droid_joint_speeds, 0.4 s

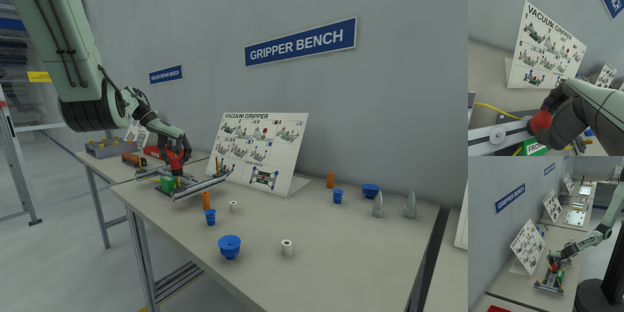R joints -30 21 77 -37 -102 93, 596 157 971, 1 0 -100, 36 -93 0, 37, tips 18 27 148, 30 83 149, 8 82 150, -13 52 67. Torso joints 841. Base. Camera -126 -319 1193, 92 31 -26, 30 -95 -7

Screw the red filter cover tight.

[0.04, 0.34, -0.54, 0.17, -0.37, 0.90, 0.81, 0.001, -0.013, 0.002, -0.002, 0.003, 0.000, 0.000, 0.003, 0.001, 0.000, 0.000, 0.000, 0.000, 0.000, 0.000, 0.000]
